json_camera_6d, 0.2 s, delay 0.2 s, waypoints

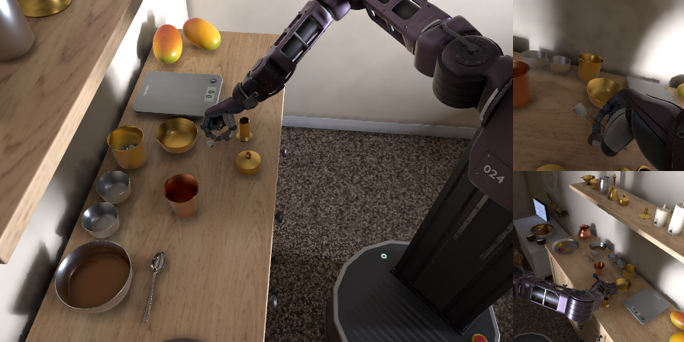R -96 -72 973, -15 89 42, -94 -26 22, 0, tips 15 29 90, 16 46 91, 6 37 54, -8 35 49, -18 34 44. Camera 1553, 0 -63 -78
{"arm": {"position": [-0.096, -0.072, 0.973], "rotation": [-0.311, 0.363, -0.878, -0.939, -0.262, 0.224], "gripper": 0.000, "thumb": [0.015, 0.029, 0.090], "index": [0.016, 0.046, 0.091], "middle": [0.006, 0.037, 0.054], "ring": [-0.008, 0.035, 0.049], "little": [-0.018, 0.034, 0.044]}}

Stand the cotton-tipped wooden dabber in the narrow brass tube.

{"arm": {"position": [-0.095, -0.090, 0.959], "rotation": [-0.283, 0.213, -0.935, -0.940, -0.253, 0.228], "gripper": 0.000, "thumb": [0.015, 0.033, 0.089], "index": [0.016, 0.042, 0.089], "middle": [0.006, 0.037, 0.055], "ring": [-0.008, 0.035, 0.049], "little": [-0.018, 0.034, 0.044]}}
